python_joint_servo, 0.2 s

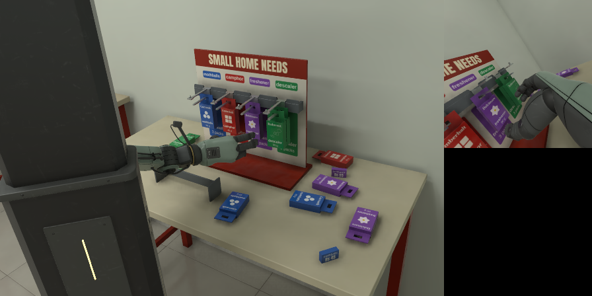R joints 56 -14 77 50 30 30, 300 -424 919, 72 -64 -26, -62 -77 16, 69, tips 19 12 149, 31 100 150, 8 100 150, -13 49 79. Torso joints 818. Base. Camera -857 -204 1522, 87 -12 -47, -18 -98 -9
arm.servo_j([0.971, -0.252, 1.350, 0.868, 0.521, 0.524])
arm.gripper.move(0.069)
arm.move_thumb(0.019, 0.012, 0.149)
arm.move_index(0.031, 0.100, 0.150)
arm.move_middle(0.008, 0.100, 0.150)
arm.move_ring(-0.013, 0.049, 0.079)
torso.move(0.818)
base.move(0.000, 0.000, 0.000)

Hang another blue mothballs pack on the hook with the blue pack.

arm.servo_j([1.030, -0.282, 1.417, 0.853, 0.408, 0.377])
arm.move_index(0.031, 0.099, 0.150)
arm.move_middle(0.008, 0.099, 0.150)
